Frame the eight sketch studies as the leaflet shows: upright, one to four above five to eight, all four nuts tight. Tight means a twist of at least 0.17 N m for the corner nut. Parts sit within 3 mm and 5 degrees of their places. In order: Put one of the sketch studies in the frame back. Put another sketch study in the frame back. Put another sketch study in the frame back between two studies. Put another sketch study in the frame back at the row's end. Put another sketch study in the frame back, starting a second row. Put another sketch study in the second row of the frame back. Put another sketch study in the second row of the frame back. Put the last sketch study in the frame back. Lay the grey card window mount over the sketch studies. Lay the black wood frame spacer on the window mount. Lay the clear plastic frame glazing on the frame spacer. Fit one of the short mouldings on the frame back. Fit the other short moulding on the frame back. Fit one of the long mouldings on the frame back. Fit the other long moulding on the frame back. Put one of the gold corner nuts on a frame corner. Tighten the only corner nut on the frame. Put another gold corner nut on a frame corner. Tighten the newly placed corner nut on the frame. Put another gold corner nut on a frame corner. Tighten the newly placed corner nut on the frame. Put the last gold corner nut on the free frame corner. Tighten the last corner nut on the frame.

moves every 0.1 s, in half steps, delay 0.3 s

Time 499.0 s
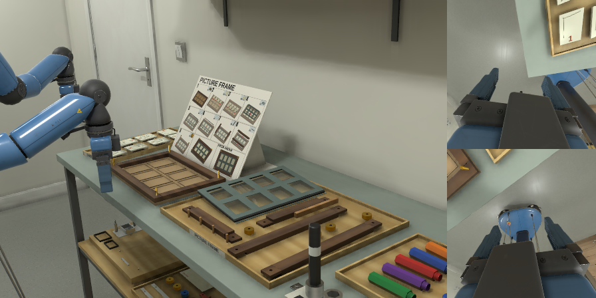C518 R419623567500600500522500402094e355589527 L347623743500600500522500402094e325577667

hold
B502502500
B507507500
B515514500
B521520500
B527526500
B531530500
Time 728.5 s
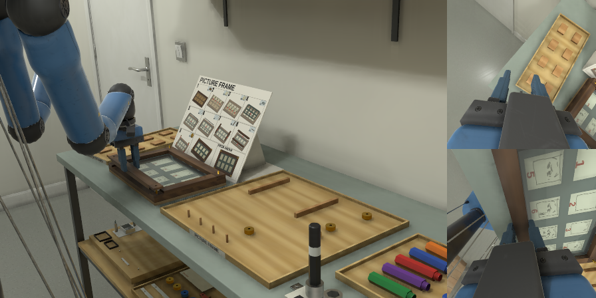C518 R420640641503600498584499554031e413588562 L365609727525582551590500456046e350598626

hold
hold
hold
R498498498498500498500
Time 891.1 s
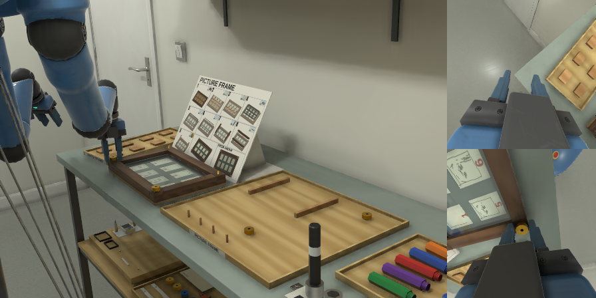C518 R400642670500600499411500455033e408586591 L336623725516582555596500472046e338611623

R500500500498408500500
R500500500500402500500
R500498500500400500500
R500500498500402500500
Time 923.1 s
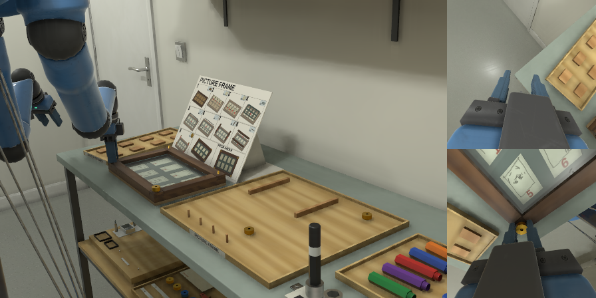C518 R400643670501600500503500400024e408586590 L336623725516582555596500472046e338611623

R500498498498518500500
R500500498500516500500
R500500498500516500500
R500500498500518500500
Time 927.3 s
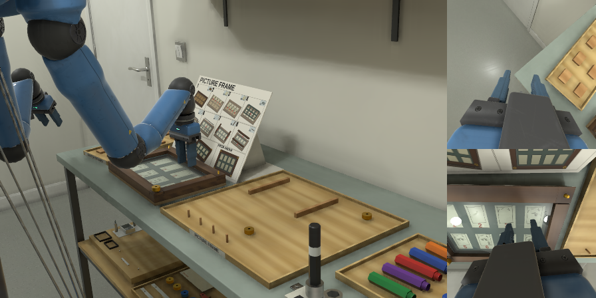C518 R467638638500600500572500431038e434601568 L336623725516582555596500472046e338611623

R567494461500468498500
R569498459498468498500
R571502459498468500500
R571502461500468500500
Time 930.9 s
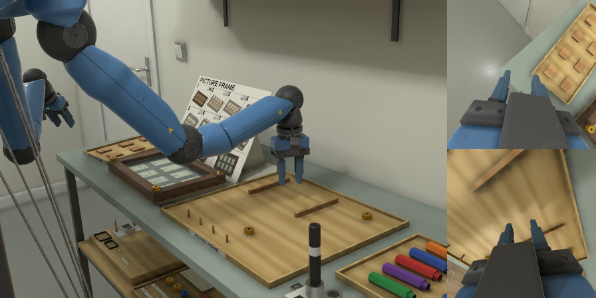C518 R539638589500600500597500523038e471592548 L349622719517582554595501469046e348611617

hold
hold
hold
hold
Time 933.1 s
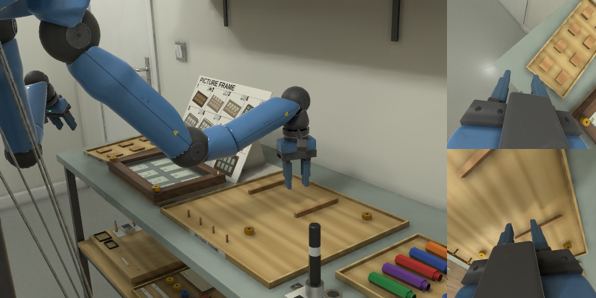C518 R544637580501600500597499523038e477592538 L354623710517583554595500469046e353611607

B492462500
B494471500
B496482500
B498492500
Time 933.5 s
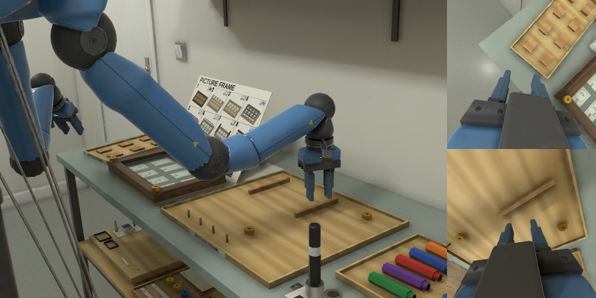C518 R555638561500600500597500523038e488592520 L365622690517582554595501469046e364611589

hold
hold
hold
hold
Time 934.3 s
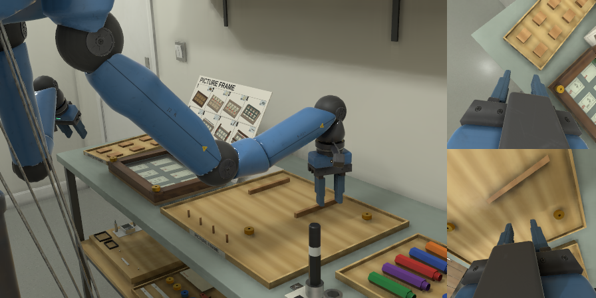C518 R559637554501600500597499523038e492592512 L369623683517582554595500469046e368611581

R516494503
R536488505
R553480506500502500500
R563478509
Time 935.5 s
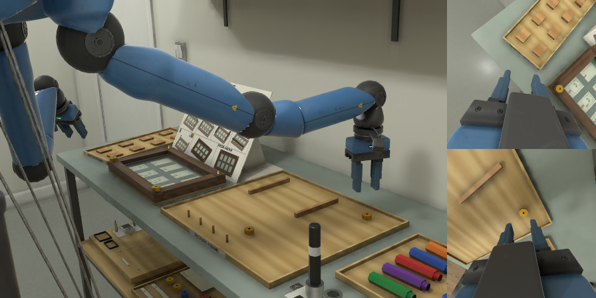C518 R583630556500600500598500520038e512567519 L370623683517582554595500469046e368611581

L500500500
R500508500e500510500 L500510500e500510500
R500524500e500526500 L500526500e500526500
R500540500e500538500 L500540500e500538500
R500548500e500542500 L500546500e500542496
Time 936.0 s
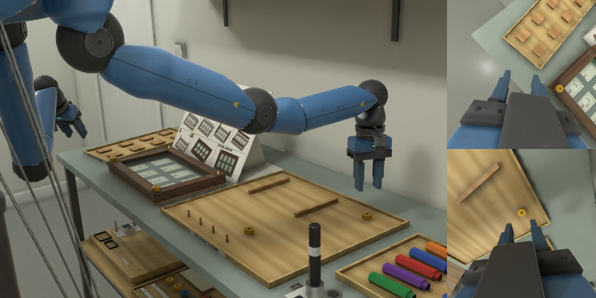C518 R583630556500600500598500520038e512567519 L370623683517582554595500469046e368611581

R500548500e500540500 L500548500e500542496
R500542500e500540500 L500542500e500540498
R500534500e500540500 L500534498e500540502
R500522500e500538500 L500522498e498536506
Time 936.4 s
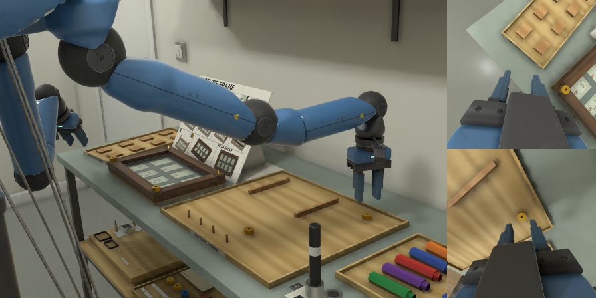C518 R583638556500600500598500520038e513574519 L370631683517582554595500469046e368619580

hold
hold
hold
hold
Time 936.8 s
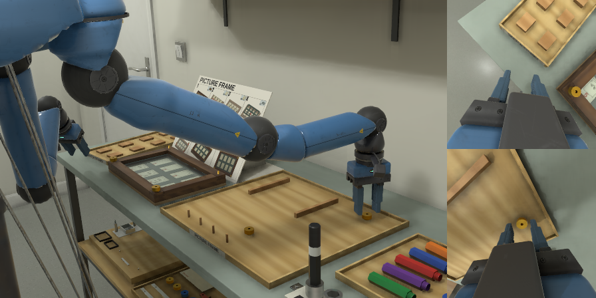C518 R583646556500600500598500520038e513583519 L370639682517582554595500469046e368627581

hold
hold
R500504500
R500506500
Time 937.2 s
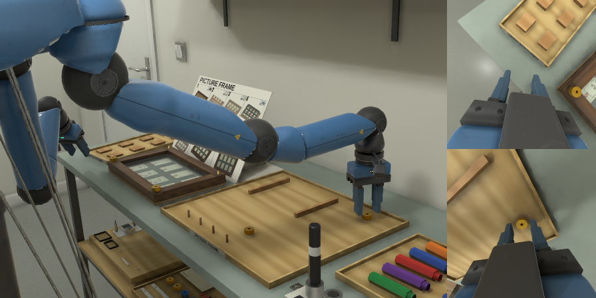C518 R583646556500600500598500520038e513583519 L370639683517582554595500469046e368628581

R500508502
R500508502
R498508500
R498510500
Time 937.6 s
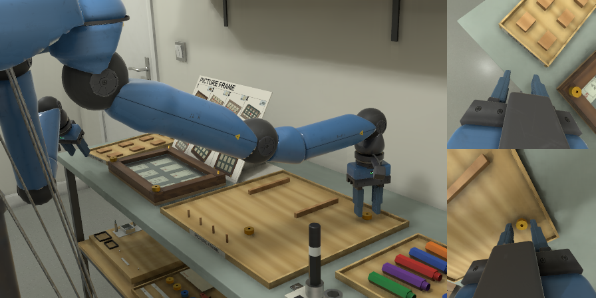C518 R583647556500600500598500520038e513583519 L370639683517582554595500469046e368628581

R498510502
R500506502
hold
hold
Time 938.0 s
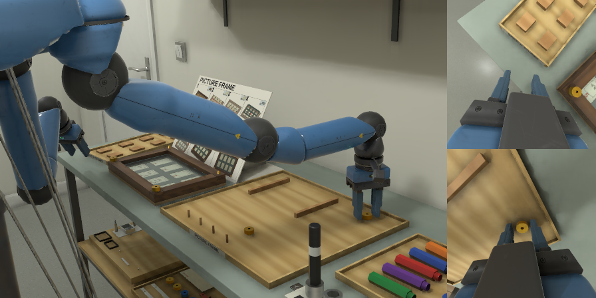C518 R583649557500600500598500520038e513583519 L370639683517582554595500469046e368628581

R500500498500500500462
hold
hold
hold
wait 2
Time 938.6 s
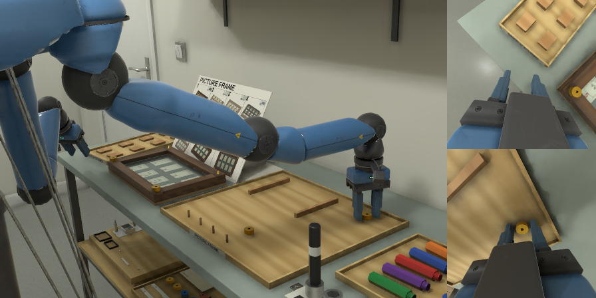C518 R583650557500600500598500520038e513582519 L370639683517582554595500469046e368628581

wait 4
R498476500
R498454500
R490444505500494500500 L498500500
R479444510500488500500
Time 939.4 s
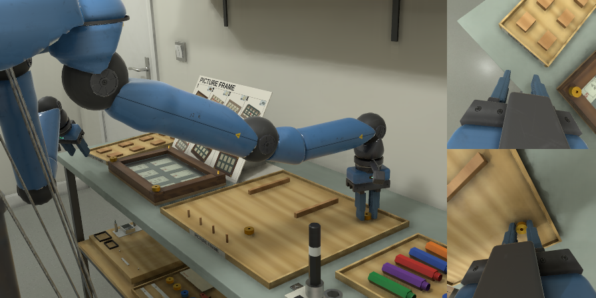C518 R583650557500600500598500520024e513582519 L370639683517582554595500469046e368628581

R461466521500480500500
R448488534498470500500
R443500538498466502500
R441502538500466502500
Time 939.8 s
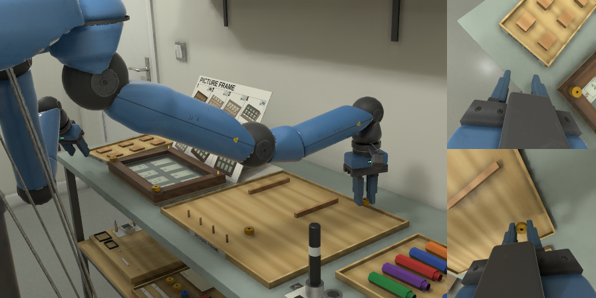C518 R581639558501600500597499525024e511586519 L370639683517582554595500469046e368628581

R440500535500466500500
R442498532500466500500
R442498534500468500500
R443498536500468502500
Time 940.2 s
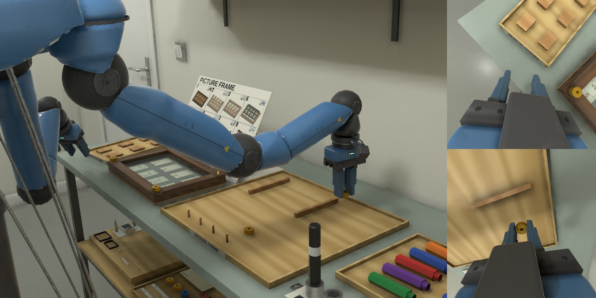C518 R569637566500600500588500547024e503593522 L370639683517582554595500469046e368628581

R445498538500466502500
R445500540500466500500
R445500540500468500500
R447498538500468500500
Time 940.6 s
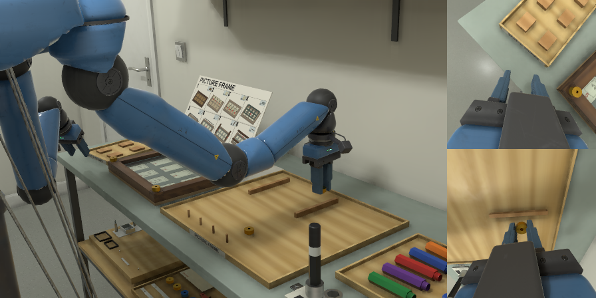C518 R556637574501600500573500568024e496598525 L370639683517582554595500469046e368628581

R447498536500466500500
R444498534500466502500
R444498534500468502500
R446498534500468500500
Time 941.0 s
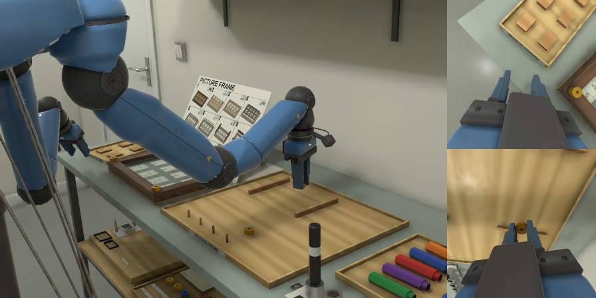C518 R544637583501600500553500585024e489601529 L370639683517582554595500469046e368628581

R447498536500466500500
R446498534500466500500
R446498534500468500500
R445500536500468502500
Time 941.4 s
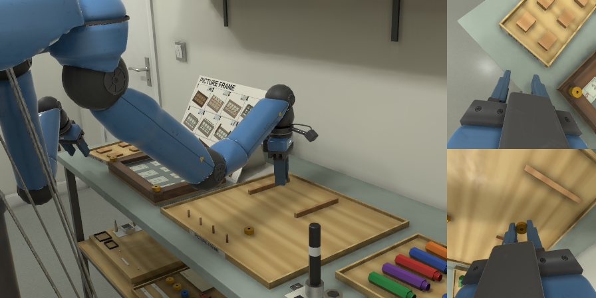C518 R531637591500600500529500596024e483602532 L370639683517582554595500469046e368628581

R443500536502466502500
R443500536502466500500
R445500540500466500500
R447498544500468500500
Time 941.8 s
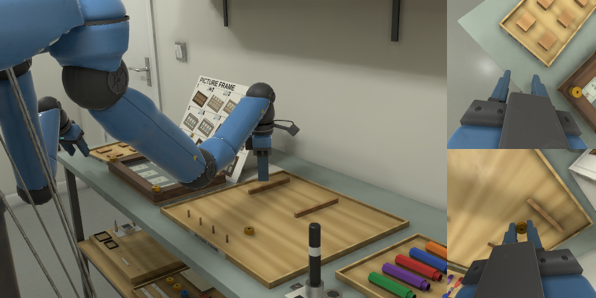C518 R519637599500600500504500600024e478603536 L370639683517582554595500469046e368628581

R449500546500468500500
R451500548500466500500
R452500550500466500500
R452498552502468502500
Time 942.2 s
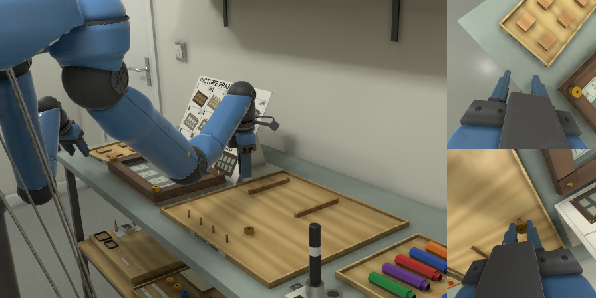C518 R507637608500600500478500597024e472602540 L370639683517582554595500469046e368628581

R452498550502468502500
R451498548502468500500
R465502537500476500500
R482506521500486500500
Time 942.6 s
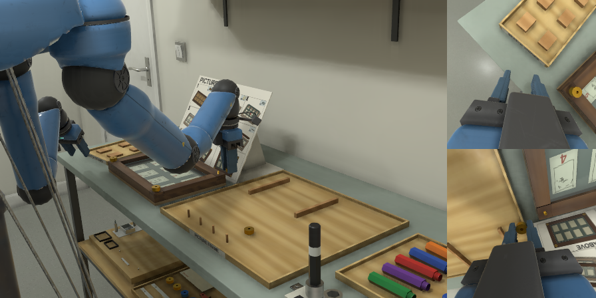C518 R496637619500600500453500588024e468596547 L370639683517582554595500469046e368628581

R493504509502494500500
R498502502
R500500500500500500500
hold
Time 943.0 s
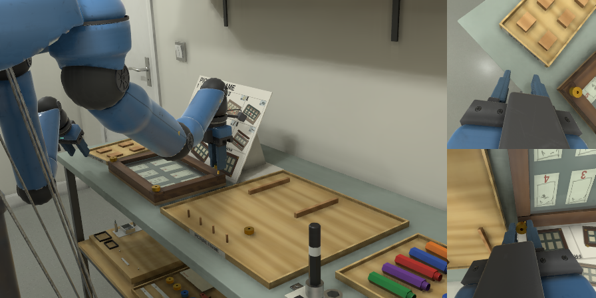C518 R489638628500600500438500578024e465591552 L369639683517582554595500469046e368628581

hold
hold
hold
hold
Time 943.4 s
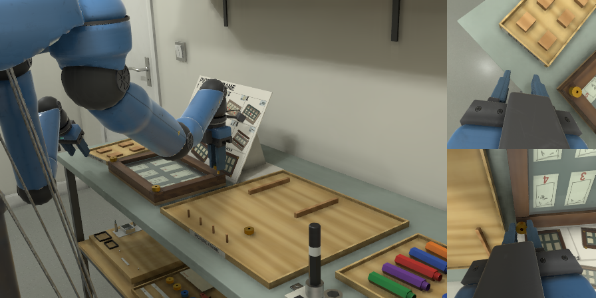C518 R488638628500600500437500578024e465591553 L370639683517582554595500469046e368628581

R500502500
R500504502
hold
R500500502
hold
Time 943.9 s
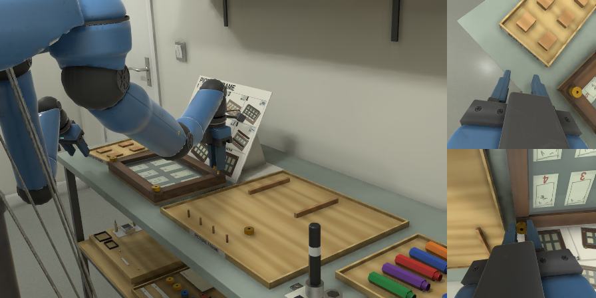C518 R488638628500600500437500578024e465591553 L370639683517582554595500469046e368628581

hold
hold
R500502500
hold
R502500502
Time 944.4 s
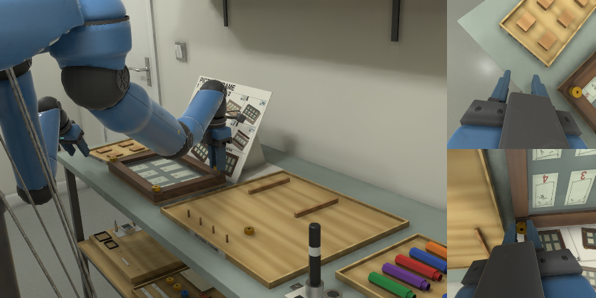C518 R488639629500600500437500578024e465591553 L370639683517582554595500469046e368628581

R502500502
hold
R500502500
R502504500
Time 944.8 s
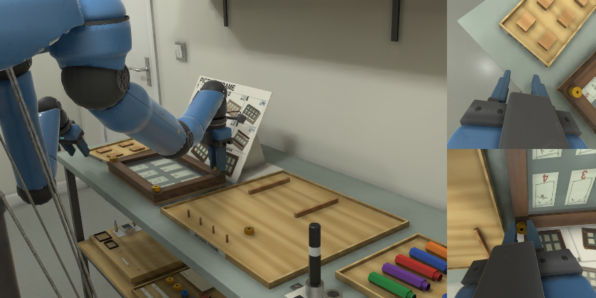C518 R489639629500600500437500578024e465590553 L370639683517582554595500469046e368628581

R502504500
R500504500
R498504500
R498504500
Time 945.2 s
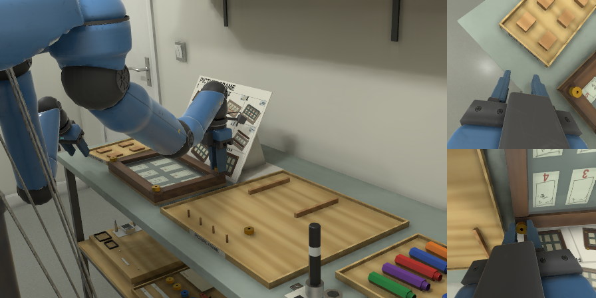C518 R489640629500600500437500578024e465590553 L370639683517582554595500469046e368628581

R498504500
hold
hold
R500498498
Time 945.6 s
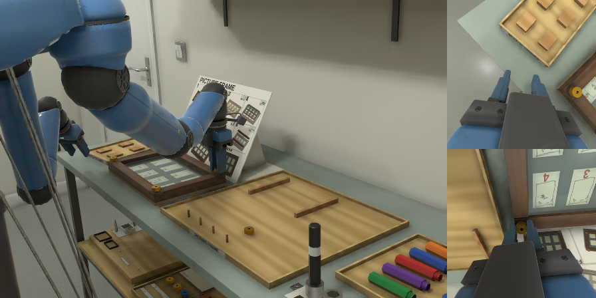C518 R489641629500600500437500578024e465590553 L370639683517582554595500469046e368628581

hold
hold
hold
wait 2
R500500498500512500500
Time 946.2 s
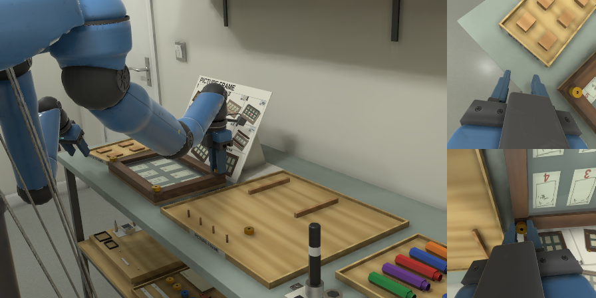C518 R489641629500600500437500578024e465590553 L370639683517582554595500469046e368628581

R500502498500530500500
R500504498500552500500
R500504498500570500500
R500504498500580500500
R500504498500582500500
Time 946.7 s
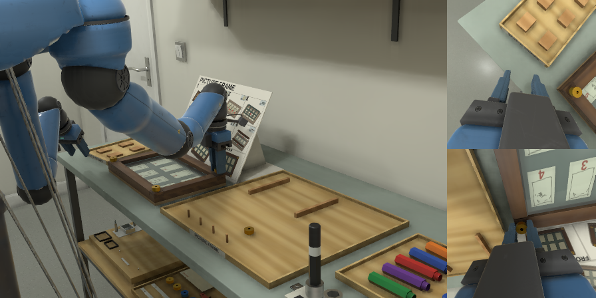C518 R489641629500600500451500587024e465590553 L369639683517582554595500469046e368628581

R500504498500582500500
R500504498500582500500
R500502498500584500500
R500504498500584500500
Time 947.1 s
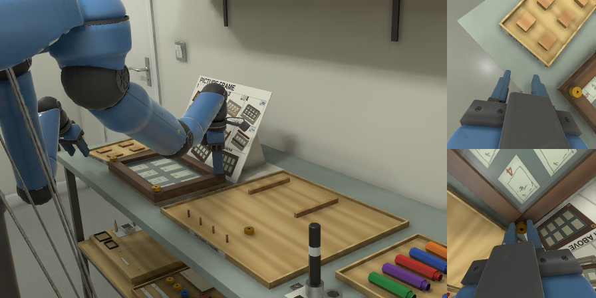C518 R489641629500600500509500600024e465590553 L369639683517582554595500469046e368628581

R500504498500582500500
R500502498500582500500
R500502498500582500500
R500502498500582500500
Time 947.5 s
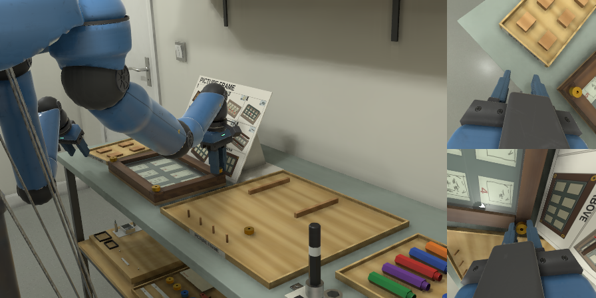C518 R489641629500600500567500575024e465590553 L369639683517582554595500469046e368628581

R500504498500582500500
R500504498500582500500
R500502498500582500500
R500502498500582500500
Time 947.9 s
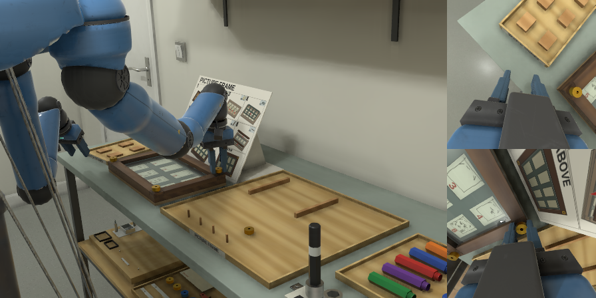C518 R489641629500600500598500521024e465590553 L369639683517582554595500469046e368628581

R500502498500582500500
R500504498500582500500
R500504498500582500500
R500502498500582500500
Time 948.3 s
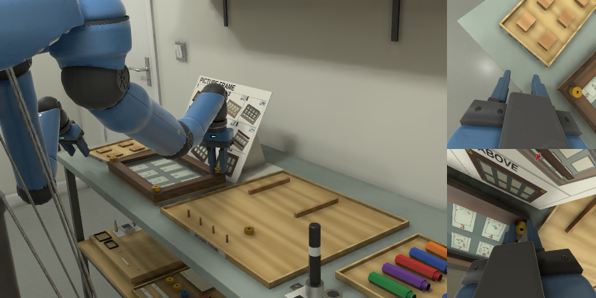C518 R489641629500600500591500459024e465591553 L370639683517582554595500469046e368628581

R500502498500582500500
R500502498500582500500
R500504498500582500500
R500504498500582500500
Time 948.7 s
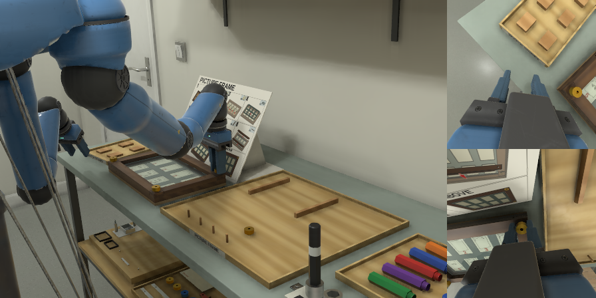C518 R489641629500600500549500413024e465591553 L369639683517582554595500469046e368628581

R500502498500582500500
R500502498500582500500
R500502498500582500500
R500504498500582500500
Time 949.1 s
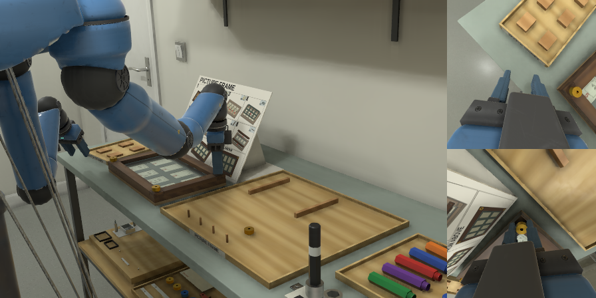C518 R489641629500600500487500401024e465590553 L369639683517582554595500469046e368628581

R500502498500582500500
R500502498500582500500
R500504498500580500500
R500502498500568500500
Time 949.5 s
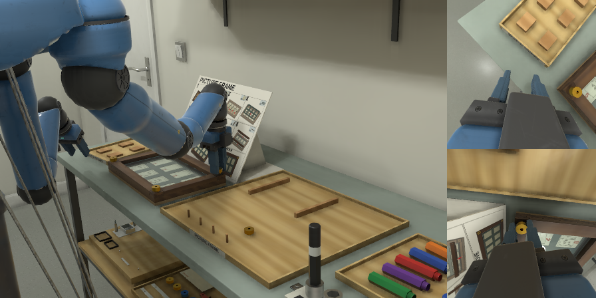C518 R489641629500600500431500428024e465591553 L369639683517582554595500469046e368628581

R500502498500554500500
R500502498500532500500
hold
hold
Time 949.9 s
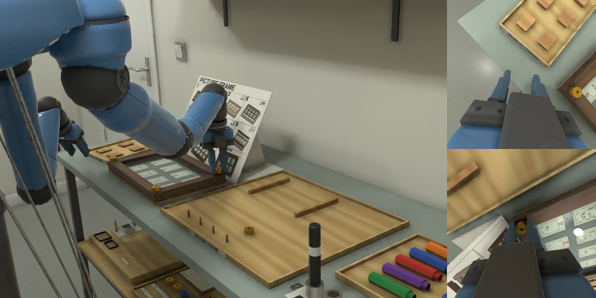C518 R489641629500600500403500475024e465590553 L369639683517582554595500469046e368628581

R500504498500500500515
R500504498500500500510
hold
hold
hold
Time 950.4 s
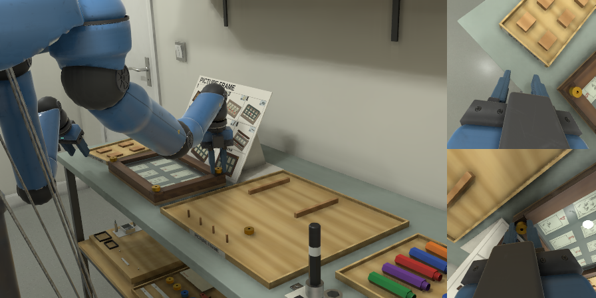C518 R489641629500600500401500485024e465590553 L369639683517582554595500469046e368628581

hold
R500498500500498500500
R500498500500486500500
R500498500500470500500
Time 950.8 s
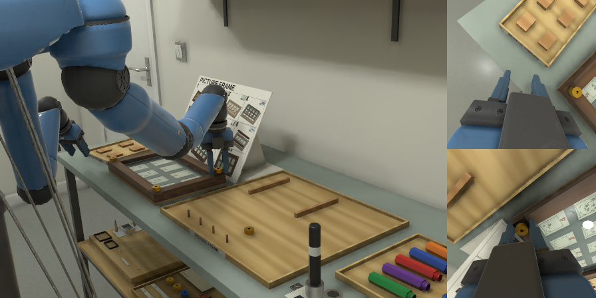C518 R489642629500600500401500485034e465591553 L370639683517582554595500469046e368628581

R500498500500444500500
R502498500500418500500
R502498498500404500500
R500500498500402500500
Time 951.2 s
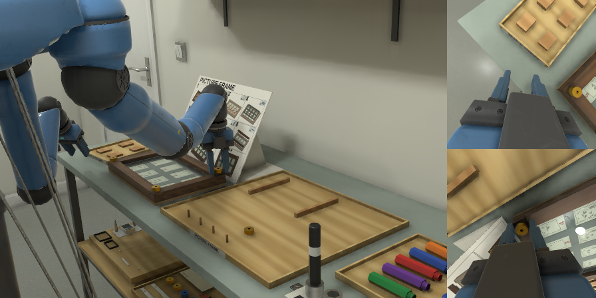C518 R489642629500600500405500468034e465591553 L370639683517582554595500469046e368628581

R498500500500402500500
R498500500500402500500
R500500498500402500500
R500500498500400500500
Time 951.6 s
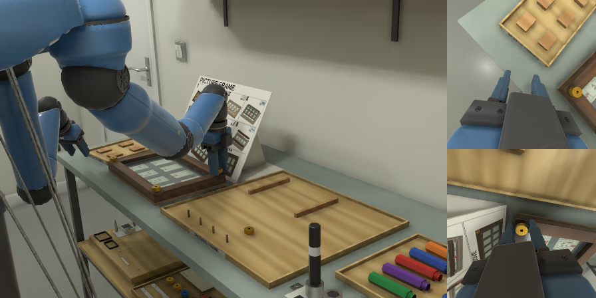C518 R489642628500600500450500413034e465591553 L370639683517582554595500469046e368628581

R500498500498400500500
R500498500498402500500
R500498500500402500500
R502500500500402500500
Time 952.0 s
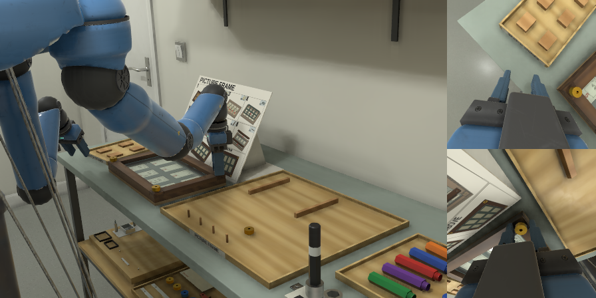C518 R489642628500600500525500403034e465591552 L370639683517582554595500469046e368628581

R502500500500402500500
R500500502500400500500
R498500502500400500500
R498498500500402500500
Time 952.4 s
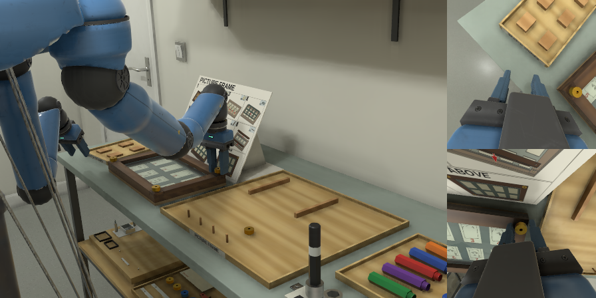C518 R489642629501600500584499446034e465591553 L370639683517582554595500469046e368628581

R498498500500402500500
R498500498500402500500
R498500498500402500500
R500500500500402500500
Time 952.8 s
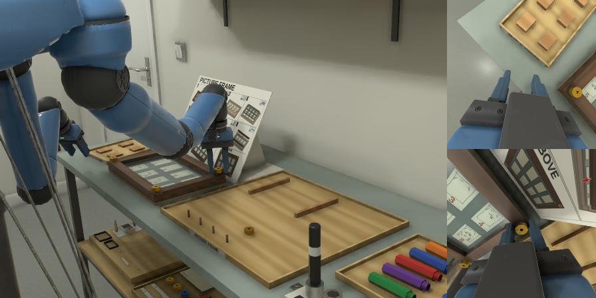C518 R489642629500600500598499520034e465590553 L370639683517582554595500469046e368628581

R500500500500400500500
R500498500500400500500
R500498498500402500500
R500500498500402500500
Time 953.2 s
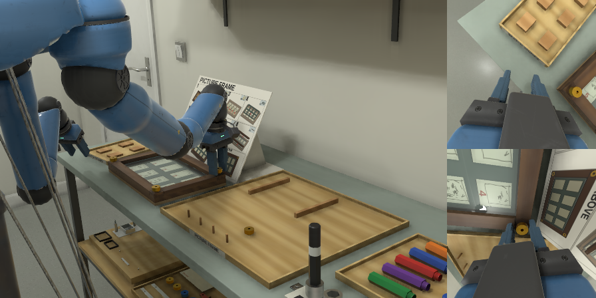C518 R489642629500600500557500582034e465591553 L370639683517582554595500469046e368628581

R502500498500402500500
R502498500500404500500
R500498500500422500500
R500498500500448500500
